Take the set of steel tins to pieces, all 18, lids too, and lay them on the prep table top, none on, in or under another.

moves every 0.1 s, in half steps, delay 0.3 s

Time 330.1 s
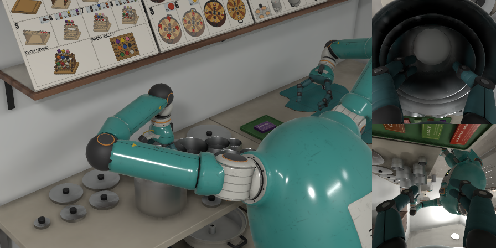C528 R616728728456557431585501447063t500460645i512539647m488539647e669672703 L488740641500600500433500574071t500546645i512459642m488459642e455690574

L500484500
L500490500
L500496500
hold
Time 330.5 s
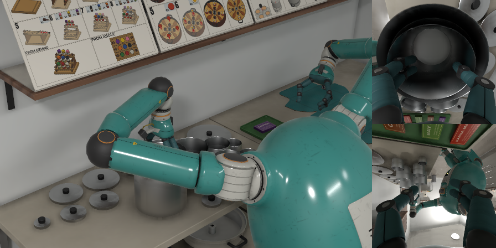C528 R616728728456557431585501447063t500460645i512539647m488539647e669672703 L488735641500600500433500574071t500546645i512459642m488459642e455688574

hold
hold
hold
hold
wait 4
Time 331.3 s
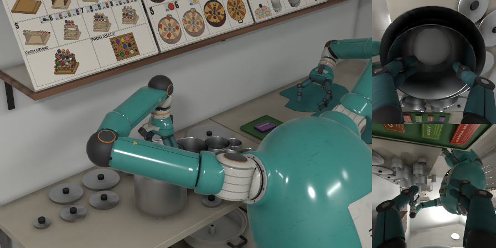C528 R616728728456557431585501447063t500460645i512539647m488539647e669672703 L487735641500600500433500574071t500546645i512459642m488459642e455688574

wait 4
L500488500
L500474500
L500458500
L500448500
L500440500e508470505
L502434499
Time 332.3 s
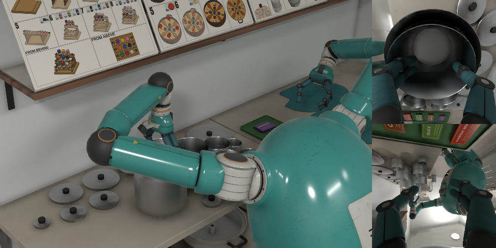C528 R616728728456557431585501447063t500460645i512539647m488539647e669672703 L487730641500600500433500574071t500546645i512459642m488459642e456686574

L502432499e511464507
L500432500e514456504
L500432500e517452501
L503432501e519448500
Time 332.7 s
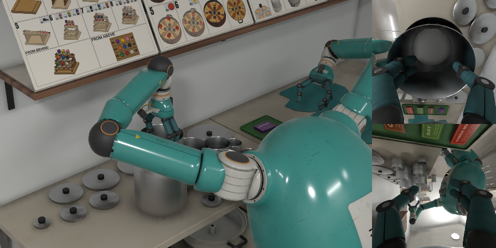C528 R616728728456557431585501447063t500460645i512539647m488539647e669672703 L488716641500600500433500574071t500546645i512459642m488459642e458679575

L502432499498500501500e522446498
L498432497e523444491
L484450481e515462475
L471462466
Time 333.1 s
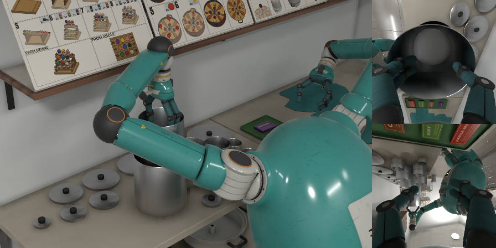C528 R616728728456557431585501447063t500460645i512539647m488539647e669672703 L488701641500600500433500574071t500546645i512459642m488459642e462668575

L461482453
L459492450t500511500i500482499m500482499
L458500448t500515499
L458498448t500518498
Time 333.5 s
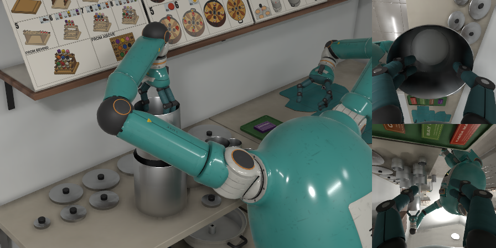C528 R616728728456557431585501447063t500460645i512539647m488539647e669672703 L482693634500600500433500574072t500547645i512458642m488458642e463664568

L456500449t500523496i500482498m500482498
L456500449
L459498450m500482497
L458498448
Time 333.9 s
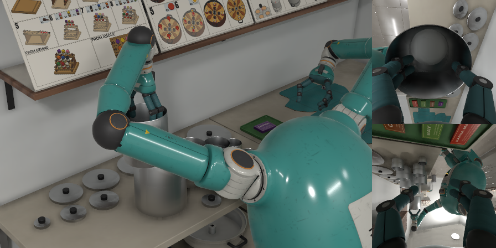C528 R616728728456557431585501447063t500460645i512539647m488539647e669672703 L473694623500600500433500574075t500545646i512453643m488453644e462667557

L459502450e509510453
L461510453
L471530466
L482550481
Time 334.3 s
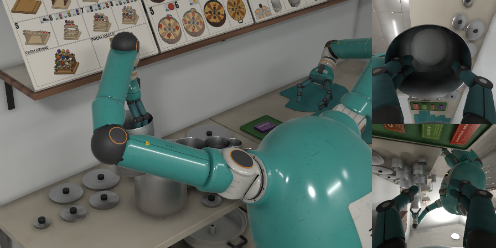C528 R616728728456557431585501447063t500460645i512539647m488539647e669672703 L463694612500600500433500574076t500544646i512452644m488452644e463670546

L493562492
L501564497
L502564499
L499562498
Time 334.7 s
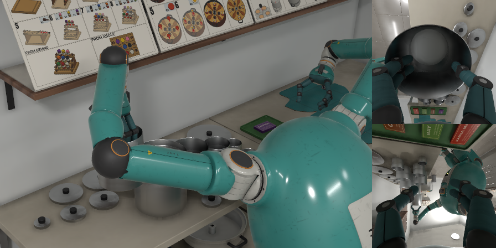C528 R616728728456557431585501447063t500460645i512539647m488539647e669672703 L459704607499600500433500574076t500544646i512452644m488452644e465674538

L499564498
L502564499
L502562499
L499564498
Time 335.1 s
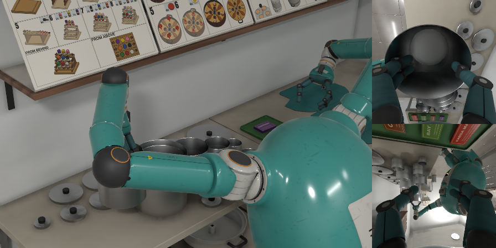C528 R616728728456557431585501447063t500460645i512539647m488539647e669672703 L459719606499600500433500574076t500544646i512452644m488451644e465678534

L500560500
L500558500
L500550500
L500540500
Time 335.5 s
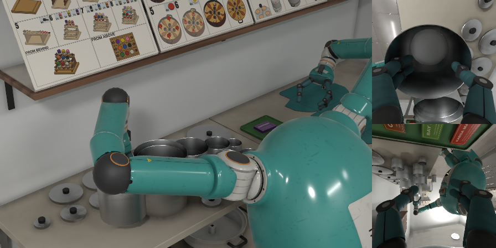C528 R616728728456557431585501447063t500460645i512539647m488539647e669672703 L459733606499600500433500574076t500544646i512451644m488451644e465680532

L500530500
L503520501
L501510502
hold
